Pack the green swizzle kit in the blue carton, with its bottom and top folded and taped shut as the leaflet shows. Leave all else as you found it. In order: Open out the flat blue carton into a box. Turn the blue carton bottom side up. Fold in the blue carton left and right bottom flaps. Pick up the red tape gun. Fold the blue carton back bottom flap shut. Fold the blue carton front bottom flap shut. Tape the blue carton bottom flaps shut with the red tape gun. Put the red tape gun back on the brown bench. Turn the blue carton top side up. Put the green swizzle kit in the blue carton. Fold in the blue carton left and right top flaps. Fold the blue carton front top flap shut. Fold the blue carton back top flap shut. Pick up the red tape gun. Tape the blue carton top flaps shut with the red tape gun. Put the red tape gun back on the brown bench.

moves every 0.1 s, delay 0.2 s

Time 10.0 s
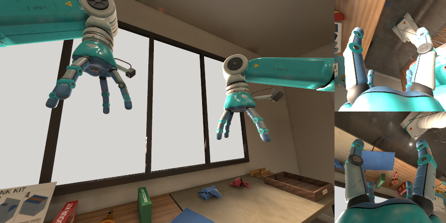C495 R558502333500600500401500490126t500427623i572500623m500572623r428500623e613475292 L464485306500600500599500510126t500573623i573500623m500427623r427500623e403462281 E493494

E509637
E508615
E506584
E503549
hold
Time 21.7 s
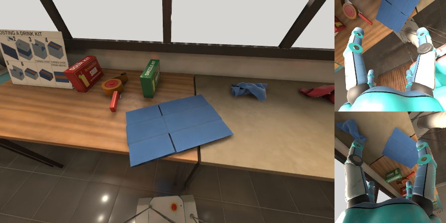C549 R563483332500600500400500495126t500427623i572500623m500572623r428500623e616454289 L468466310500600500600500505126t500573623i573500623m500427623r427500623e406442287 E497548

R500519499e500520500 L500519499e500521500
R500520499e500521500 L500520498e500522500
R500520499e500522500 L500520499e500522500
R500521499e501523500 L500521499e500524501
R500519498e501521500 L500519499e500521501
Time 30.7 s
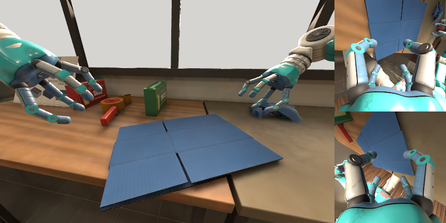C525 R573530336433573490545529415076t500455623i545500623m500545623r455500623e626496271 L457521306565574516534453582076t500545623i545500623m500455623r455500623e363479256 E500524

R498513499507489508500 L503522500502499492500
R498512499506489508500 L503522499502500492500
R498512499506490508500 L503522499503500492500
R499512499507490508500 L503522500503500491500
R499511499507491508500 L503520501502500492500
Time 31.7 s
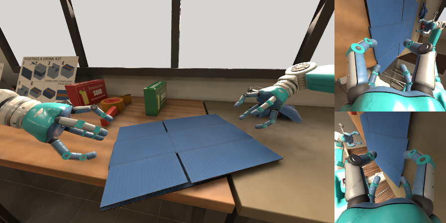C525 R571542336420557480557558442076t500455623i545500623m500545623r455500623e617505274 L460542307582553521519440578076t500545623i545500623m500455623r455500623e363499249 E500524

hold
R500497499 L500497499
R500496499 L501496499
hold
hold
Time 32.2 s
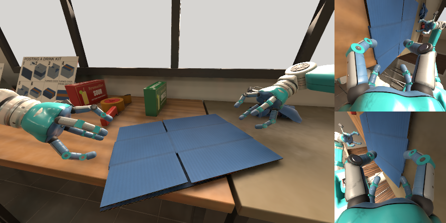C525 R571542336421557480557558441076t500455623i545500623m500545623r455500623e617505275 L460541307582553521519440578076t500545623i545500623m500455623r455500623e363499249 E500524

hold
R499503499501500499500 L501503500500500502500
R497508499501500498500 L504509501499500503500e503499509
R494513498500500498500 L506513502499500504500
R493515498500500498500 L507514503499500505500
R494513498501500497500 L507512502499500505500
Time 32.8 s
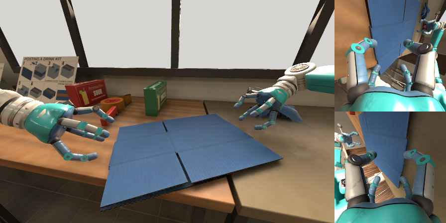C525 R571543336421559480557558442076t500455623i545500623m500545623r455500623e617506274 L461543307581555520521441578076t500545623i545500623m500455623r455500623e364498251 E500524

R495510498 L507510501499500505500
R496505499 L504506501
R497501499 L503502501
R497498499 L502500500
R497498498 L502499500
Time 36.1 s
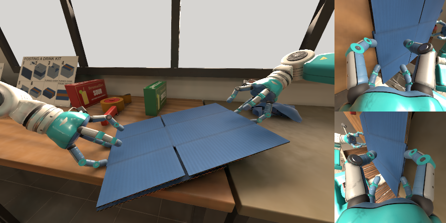C525 R563536334424562481560555442078t500455623i546500623m500546622r455500623e619504274 L465550309576563519525445579076t500545623i545500623m500455623r455500623e368500257 E500524

Ri496500500m500495500
hold
Rm500494501
R495498498i496500500
hold
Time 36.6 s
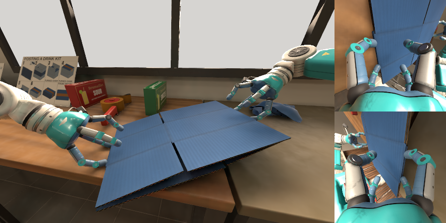C525 R562534334424563481560555442078t500455623i546500623m500546622r455500623e620503274 L465550309575563519526445579076t500545623i545500623m500455623r455500623e368500257 E500524

hold
hold
R494496499i495500500m500494501
R493493498
R492491497m500493500
R491490497m500493500
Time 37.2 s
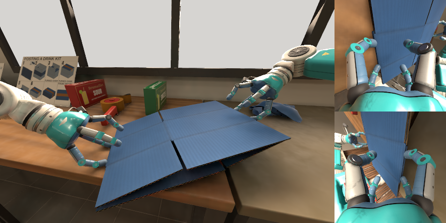C525 R562534334424563481560555442078t500455623i546500623m500546623r455500623e620503274 L465550309575563519526445579076t500545623i545500623m500455623r455500623e368500257 E500524

R491490498
R492490498
R492489498i495500500
R492489498
R492489498
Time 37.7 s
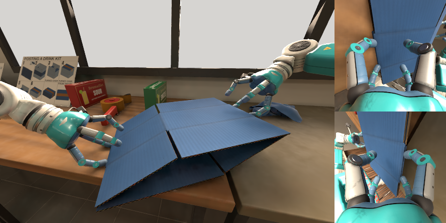C525 R559530333424562481560555442077t500455623i545500623m500545623r455500623e620502274 L465550309575563519526445579076t500545623i545500623m500455623r455500623e368500257 E500524

R492489497
R491490497
R491490498i498500500m500496500
R491490498 Li502500500
R491491497i499500500m500497500
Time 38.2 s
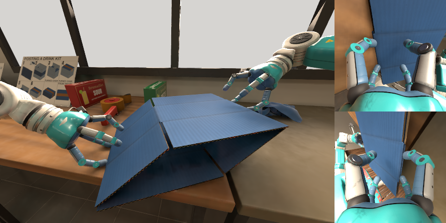C525 R556525332424562481560555442075t500455623i543500623m500543623r455500623e620500275 L465550309575563519525445579076t500545623i545500623m500455623r455500623e368500257 E500524

R491492497m500498500
R490493497i500500501
R489493497m500499500
R490494497i501500500
R495494499i501500500m500501500
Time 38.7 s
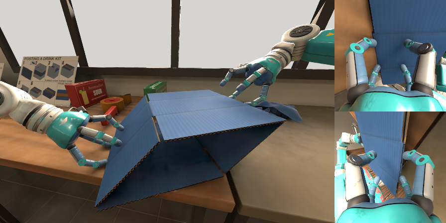C525 R553522331424562481560555442074t500455623i543500623m500542623r455500623e620499275 L465550309576563519526445579076t500545623i546500623m500455623r455500623e368500257 E500524

Ri502500499
Rm500501500 Li501500500
Rm500501500
Lt500510500r490500500
Rm500501500 Lt500510501
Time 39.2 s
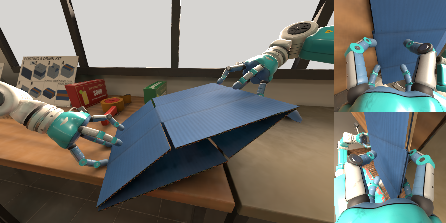C525 R550520331424562481560556442075t500455623i545500623m500544623r455500623e620499276 L465550309576562519525445579077t500545623i546500623m500455623r455500623e368500257 E500524

Lt500518498r481500497
Lt500525493r481500496
Lt500525492r481500495
Lt500518493r481500493
Lt500512495r485500494
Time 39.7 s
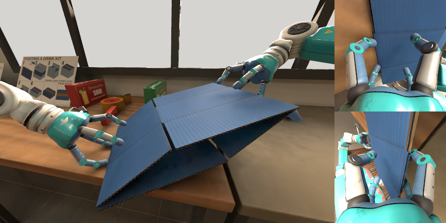C525 R550520331424562481559556442076t500455623i545500623m500545623r455500623e620499276 L465550309576562519525445579096t500565622i546500623m500455623r438500622e368500257 E500524

Lt500509496r488500495
Lt500508497r492500497
Lt500508496r494500497
hold
hold
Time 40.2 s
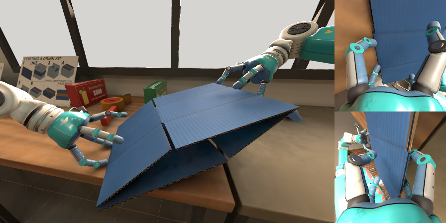C525 R550520331424562481559556442076t500455623i545500623m500545623r455500623e620499276 L465550309576562519525445579118t500586614i546500623m500455623r417500615e368500257 E500524

Rm500500501
Rt500490500r489500500
Rt500490501
Rt500482498r481500497
Rt500479496r481500496
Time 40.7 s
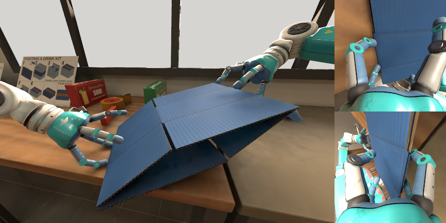C525 R550520331424562481559556442082t500450624i545500623m500546624r450500623e620499276 L465550309576562519525445579124t500593610i546500623m500455623r415500614e368500257 E500524

Rt500481495r482500495
Rt500486496r487500496
Rt500490497r490500498
Rt500492497r493500498
Rt500492497r494500498
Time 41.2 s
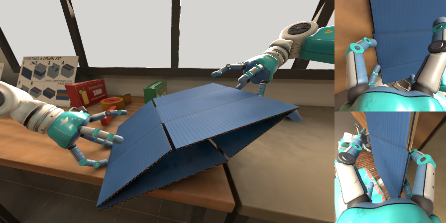C525 R550520331424562481559556442108t500424619i546500623m500545624r427500618e620499276 L465550309576562519525445579124t500593610i546500623m500455623r415500614e368500257 E500524

Rt500493497r493500498
Rt500494496
Rt500493496r494500498
Rr494500497
Rt500497498r494500497 Lt500493505r506500506
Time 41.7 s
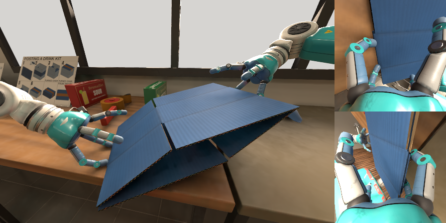C525 R550520331424562481559556442120t500412614i546500623m500545624r416500616e620499276 L465550309576562519525445579124t500593610i546500623m500455623r415500614e368500257 E500524

Rr494500496 Lt500471515r518500508
Lt500471514
Rr498500499 Lt500470511r519500507
Lt500469505r519500504
Lt500468502r520500503
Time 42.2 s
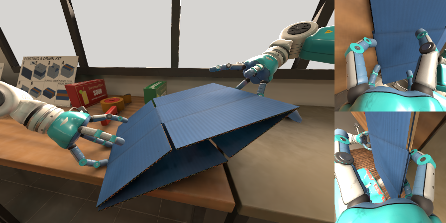C525 R550520331424562481559556442124t500408611i546500623m500545624r408500611e620499276 L465550309576562519525445579098t500566624i546500623m500455623r430500621e368500257 E500524

Lt500468498r520500502
Lt500475495r518500501
Lr516500500
Lr515500499
hold
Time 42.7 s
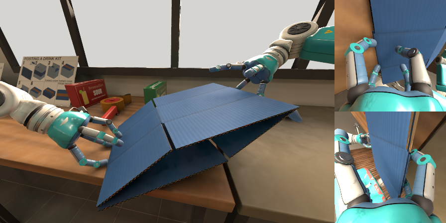C525 R550520331424562481559556442124t500408611i546500623m500545624r407500611e620499276 L465550309576562519525445579053t500521625i546500623m500455623r458500626e368500257 E500524

hold
hold
R497502499499500503500
R495505498499500505500
R494506498499500506500
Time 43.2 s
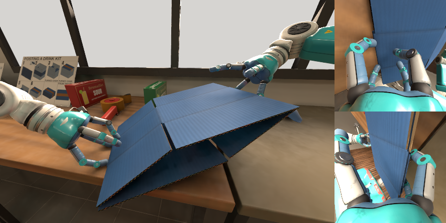C525 R550520331423561481559556442124t500408611i546500623m500545624r407500611e620499276 L465550309576562519525445579049t500517623i546500623m500455623r469500625e368500257 E500524

R494505498499500506500
R494505498498500507500
R494505498498500507500
R494506498498500506500
R494506498499500506500
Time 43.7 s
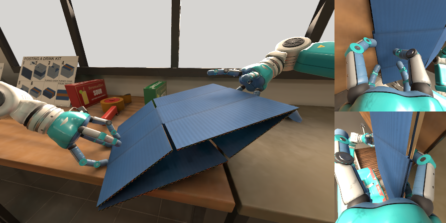C525 R546524330417551479552561440124t500408611i546500623m500546624r407500611e618505275 L465550309576562519525445579049t500517623i546500623m500455623r470500625e368500257 E500524

R493506498499500507500
R494506498499500506500
R496503498499500504500
hold
hold
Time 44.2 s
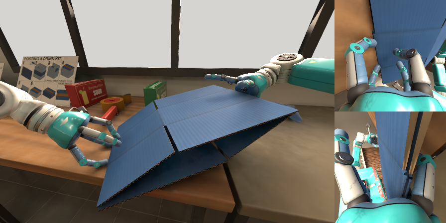C525 R543527329412542478546565439124t500408611i546500623m500546624r407500611e615510273 L465550309576562519525445579049t500517623i546500623m500455623r470500625e368501257 E500524

hold
R497499499
R495499498
R494500497
R494500498
Lr512500499
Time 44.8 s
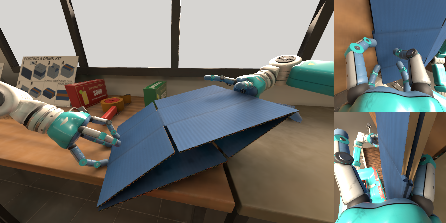C525 R542528329411541478545565439124t500408611i546500623m500546624r407500611e615511273 L465550309576562519525445579049t500517623i546500623m500455623r470500625e368501257 E500524

hold
R497499498i498500501 Lr512500499
hold
Ri499500501m500499500
Rt500498498i508500501m500509500r498500498
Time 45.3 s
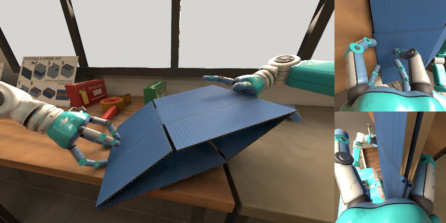C525 R541528329412541478545565439125t500408611i546500623m500546624r407500611e615511273 L465550309576562519525445579049t500517623i546500623m500455623r480500624e368500257 E500524

Rt500493495i530500497m500530497r494500495
Rt500489491i547500485m500547485r490500490
Rt500490490i545500478m500545478r490500489
Ri532500477m500532477
hold
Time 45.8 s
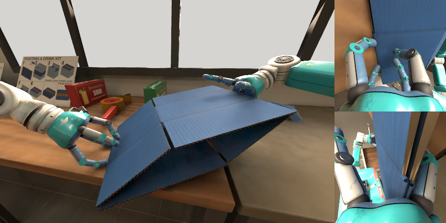C525 R541528328411541478545565439126t500403608i564500624m500565624r403500608e615512273 L465550309576562519525445579049t500517623i546500623m500455623r484500624e368500257 E500524

hold
hold
R497498499500500499500
R495498498500500498500
R494498498501500497500
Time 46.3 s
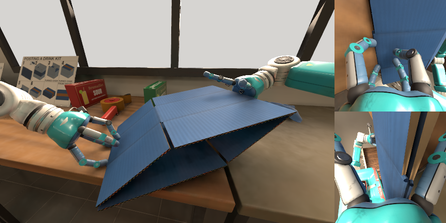C525 R541528328411540478545565439126t500395599i604500601m500604600r399500603e615512273 L465550309576562519525445579049t500517623i546500623m500455623r484500624e368500257 E500524

R495498499501500497500
R495498498
R494498498500500498500
R494498498501500497500
R494498498
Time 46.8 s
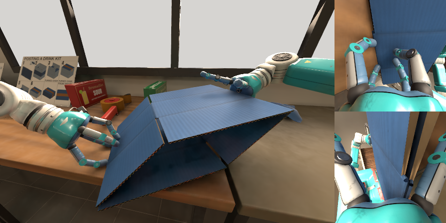C525 R539528328413544478547564439126t500395599i604500601m500604600r399500603e614511274 L465550309576562519525445579049t500517623i546500623m500455623r484500624e368500257 E500524

hold
R498498499500500499500 Lr499500499
hold
hold
R496499499501500496500 L501499499t500499500
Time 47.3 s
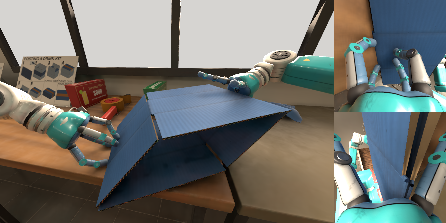C525 R537528328414547479549563440126t500395599i604500601m500604600r398500603e614510274 L465550309576562519525444579049t500517623i546500623m500455623r484500623e368500257 E500524

R494499498502500493500 L500498499r500500501
R491497497502500493500 L499497499
R490495496502500494500 L498497498t500501500
R489494496502500495500 L498497498
R488495495501500495500 L497498498t500502501
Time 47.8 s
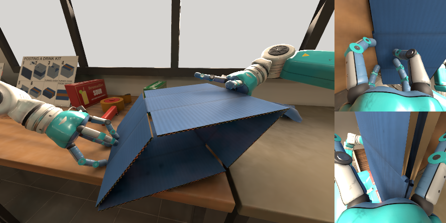C525 R535528327418553480554560441126t500395599i604500601m500604600r398500603e614508275 L465549309576562520525444579050t500516623i547500623m500452624r483500623e367500257 E500524

R488496496501500495500 L497499498t500503501r500500501
R487496496501500495500 L497500499t500503502
R487496496501500495500 L497500499
R487496496501500495500 L498500499
R487497497502500495500 L499500499t500499500r499500500
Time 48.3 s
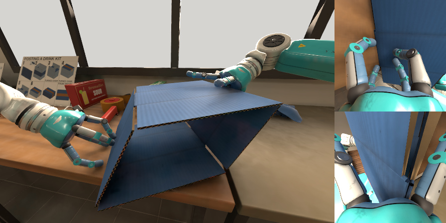C525 R530527326422560481558557442126t500395599i604500600m500604600r398500603e613505278 L463549309576562520525444579052t500517623i547500623m500452624r484500623e366499255 E500524

R487497496502499495500 L498500499r499500499
R487497496501500495500 L498501499
R487497496501500495500i502500498m500502498 L498500499t500502500r498500499
R487497496502500495500i502500497m500502497 L498500498t500504501r498500500
R487498496502500495500 L498500498t500506502r498500501
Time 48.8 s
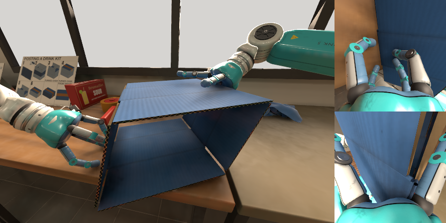C525 R523526324428567482563552443126t500395599i604500600m500604600r398500603e610502281 L461549308576562520525444579049t500515623i547500623m500452624r484500623e365498254 E500524

R487499496501500495500i503500496m500503496 L498499499t500508503r498500502
R487499496501500495500 L498499499t500509504r500500503
R487500496501500495500 L498499499r501500501
R488499497501500496500i503500496m500503496 L498498498t500504503
R492499498i503500496m500502498 Lt500499501r502500499
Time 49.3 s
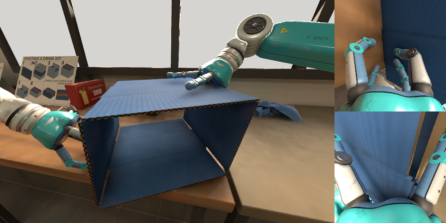C525 R518526322434573484567548444126t500395599i604500600m500604600r398500603e606500285 L459549308576562519525444579053t500518623i547500623m500452624r481500623e365498253 E500524

R497499499501500499500 Lt500495499r501500499
Ri503500495 Lt500492496
R500498499 Lt500491494
Rm500503497 Lt500494494
Ri502500498m500503496 Lt500501499
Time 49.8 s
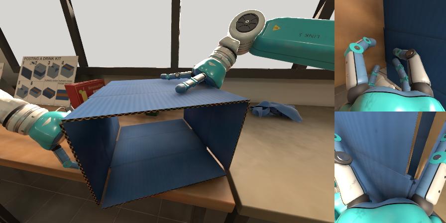C525 R514526322437577485570546445126t500395599i604500600m500604600r398500603e604498286 L459549307576562519525444579051t500516624i547500623m500452624r483500623e364498252 E500524

R498499499500500499500 Lt500505503r499500500
R493500498500500497500m500504494 L498498499t500505504r498500500
R489501496501500496500i503500496 L497498499t500503502
R488501496502500496500i503500496m500503495 L496498499t500502501r496500501
R487502496502500496500i503500496r497500496 L497498499t500504502r496500502
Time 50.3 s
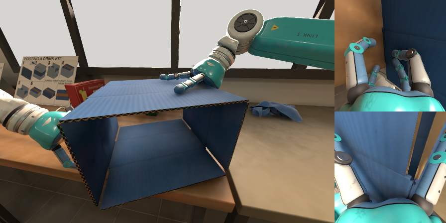C525 R513527321439578485570545445126t500395599i604500600m500604600r398500603e602498287 L458549307576562519525444579050t500515622i547500623m500452624r485500623e364498252 E500524

R486502496501500495500i503500495r497500496 L497499499t500506503r495500503
R486503496501500495500r497500496 L497499499t500507503r494500503
R487503496502500495500m500503495 L498498498t500508503r493500503
R488504496502500495500 L499497498t500508503r493500503
R489503496501499496500 L499497499
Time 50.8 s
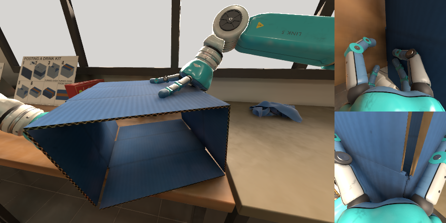C525 R507528320445582486573540445126t500395599i605500599m500605599r396500600e597496290 L456549307576562519525444579051t500516623i547500623m500452624r484500623e363497250 E500524

R491503496501500497500 L499497499
R494501497i503500496 Lt500495497r502500497
Lt500491495r503500497
Lt500491495r502500497
L501498500t500498499
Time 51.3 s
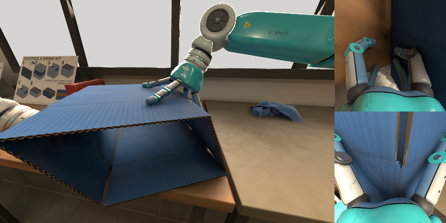C525 R502530319451586488576536446126t500395599i605500599m500605599r395500599e592495292 L455549306576562519525444579055t500520625i547500623m500452624r483500624e362497249 E500524

R501497499500499501500i503500495r498500497 Lt500503502r496500501
R507493500499499503500 L501497500r492500504
R512490501498500505500 L501496500t500503502r491500505
R514489503499500506500 L502496500r491500504
R515489503499500506500r498500498 L501496500r493500504
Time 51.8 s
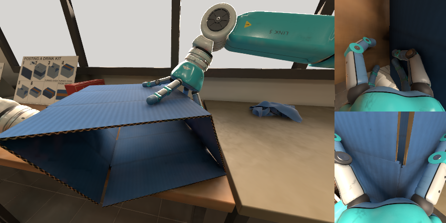C525 R503529319449585487576537446126t500395599i605500599m500605599r395500599e593495291 L455549306576562519525444579050t500515622i547500623m500452624r485500621e363497249 E500524

R515490503499500506500r499500499 Lr495500503
R515491503498500506500i501500498 L500497499r500500501
R515491503498500506500i501500499 L500497499r506500497
R515492503499500506500m500503496 L500497499r507500496
R515495503499500505500m500501499
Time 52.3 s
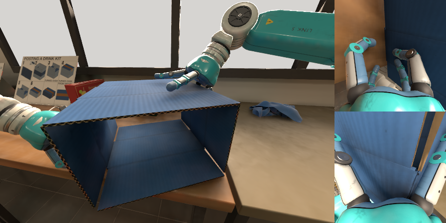C525 R511525321440579485571544445126t500395599i605500599m500605599r396500601e601496288 L455548307576562519525444579051t500516623i547500623m500452624r477500627e363496250 E500524

R514497502498500505500m500501499 Lr501500499
R515498503498500506500
R513498503499500505500i501500498
R507498501
hold
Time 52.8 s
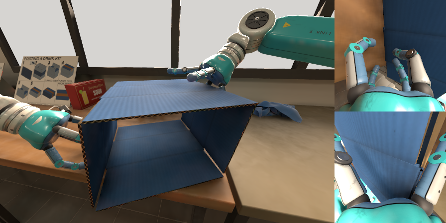C525 R519523323432572483566549444126t500395599i604500600m500604601r396500600e607499284 L455548306576562519525444579051t500516623i547500623m500452624r484500623e363496250 E500524

hold
Ri503500496m500501498
R503496500i504500495 L500498499500500498500t500494500i493500500m500505499r505500500
R510489502 L500499499501500493500i488500500m500511499
R517483503i503500496 L500499499503500489500i488500500m500511499r505500500
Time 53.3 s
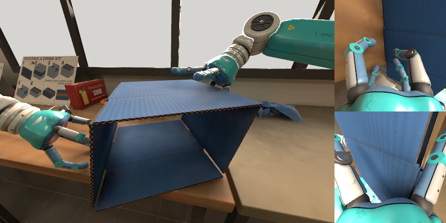C525 R521523323431570483565551444126t500395599i602500602m500604600r396500600e609500283 L455548306576562519525444579051t500516623i547500623m500452624r483500623e362496250 E500524

R519481504i502500498 L500499500504500487500i488500500m500512500
R520481504 L500499500504500487500i488500500m500512500
R520481504 L500500499503500487500i488500500m500512500
R517483504 L500500499503500487500i488500500m500512500
L500499498504500486500i488500500m500512500
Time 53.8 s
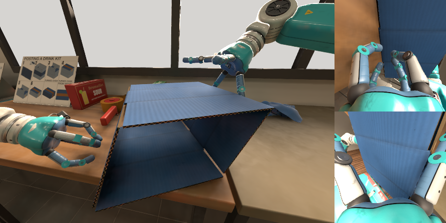C525 R530515326431570483565551444126t500395599i604500601m500602602r396500600e613495282 L456548307587544522513436576029t500511623i529500623m500468623r489500623e363505243 E500524

L500499499503500488500i488500500m500512500
R500498499 L500499499502500494500i494500500m500512500
R500498499m500504496 Li494500500m500506500
Li496500500m500506500
hold
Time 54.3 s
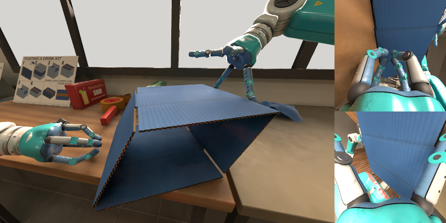C525 R533512327431570483565551444126t500395599i604500600m500602602r396500600e615493282 L456548307594526524501432573012t500511623i515500624m500485624r489500623e367519235 E500524

hold
Rm500501499
Rt500503503i499500502m500498502r501500502
Rt500511511i490500510m500490510r510500510
Rt500521519i478500518m500479518r522500518
Rt500525518i473500519m500473519r527500519
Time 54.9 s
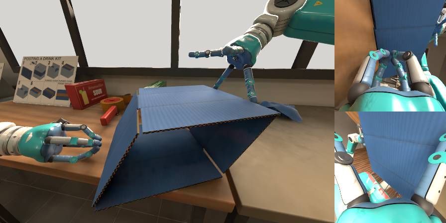C525 R533512326431570483565551444126t500396600i603500601m500603601r397500601e615493282 L456548306594526523501432573008t500511623i511500624m500489624r489500623e367519235 E500524

Rt500519512i477500514m500477515r522500514
Rt500512506r513500507
Ri491500504m500493503
Rt500502500i494500503m500495502
Ri494500502m500495501
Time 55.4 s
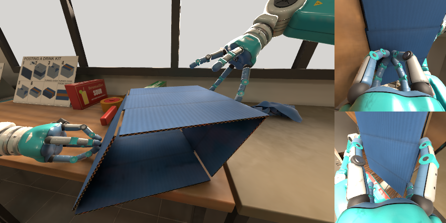C525 R533512327431570483565550444126t500425623i576500621m500577622r425500622e615493282 L456548306594526523501432573008t500511623i511500624m500489624r489500623e367519235 E500524

Ri495500502m500495501 Li499500499
R501503499i495500502
R502509499i495500502
R500514499499500502500m500496502
R495516498498500505500m500495502 Lm500499500
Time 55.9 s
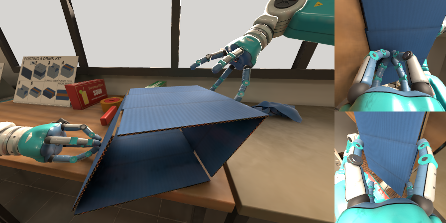C525 R533512327431570483565551444126t500427623i573500623m500574622r427500623e615493282 L456548306594526523501432573008t500511623i510500623m500489623r489500623e367519235 E500524

R491516496497499507500 Li501500501
R488518495496499509500i492500503m500493503
R487518496497499510500 Li504500503m500496502
R492512498498500509500 Lm500495503
R493512497498500508500m500498501 Li505500503
